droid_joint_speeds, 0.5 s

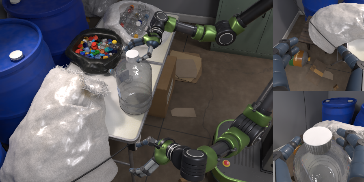R joints -15 38 72 77 -84 30, 725 156 352, 56 79 -24, 81 -58 0, 79, tips 0 -48 145, 12 48 147, -12 48 146. L joints 57 29 90 69 -106 49, 565 626 292, 81 12 -57, 14 -99 0, 88, tips 0 53 145, 12 -52 147, -12 -52 147. Torso joints 558. Camera 395 1069 1153, 23 -64 -73, -96 -29 -4

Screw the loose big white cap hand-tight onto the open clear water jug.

[0.00, 0.00, -0.01, 0.01, -0.01, -0.02, 0.37, 0.000, 0.000, 0.000, 0.000, 0.000, 0.000, 0.000, 0.000, 0.000, 0.00, 0.00, 0.00, 0.00, 0.00, 0.00, 0.30, 0.000, 0.000, 0.000, 0.000, 0.000, 0.000, 0.000, 0.000, 0.000, 0.000]
